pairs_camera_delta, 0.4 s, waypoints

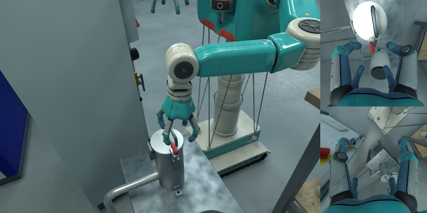R 39 -393 848, 10 75 65, 35 58 -73, 126, tips 0 -73 123, 72 0 123, 0 72 123, -72 0 123. L 47 71 611, 0 78 62, 56 -51 65, 75, tips 0 45 123, 43 0 123, 0 -43 124, -44 0 123. Camera 1394, -10 -75 -65

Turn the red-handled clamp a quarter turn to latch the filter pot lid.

R: position x=+0 y=+0 z=+0 rotation rx=+0.0 ry=+0.0 rz=+0.1 | L: position x=+34 y=-68 z=-12 rotation rx=+0.1 ry=+0.1 rz=+0.0 grip=+51 thumb thumb_x=+0 thumb_y=+27 thumb_z=+0 index index_x=+29 index_y=+0 index_z=+0 middle middle_x=+0 middle_y=-29 middle_z=+0 ring ring_x=-28 ring_y=+0 ring_z=+0
